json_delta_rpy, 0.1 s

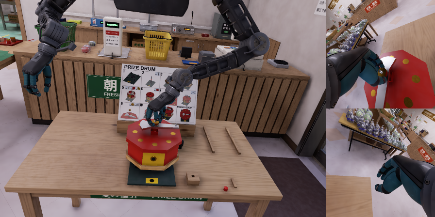R 387 -341 1142, 0 0 -100, 92 -38 0, 22, tips 15 29 124, 24 66 126, 7 65 125, -10 41 66. L 293 86 1012, 1 1 -100, -62 78 0, 23, tips 14 -26 124, 24 -65 125, 6 -64 125, -10 -42 56. Base. Camera 1110 123 1516, -88 -1 -47, -7 99 10

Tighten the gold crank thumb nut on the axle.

{"left": {"rotation": {"roll": 0.0, "pitch": -0.2, "yaw": -7.7}, "grip": 0.09}}
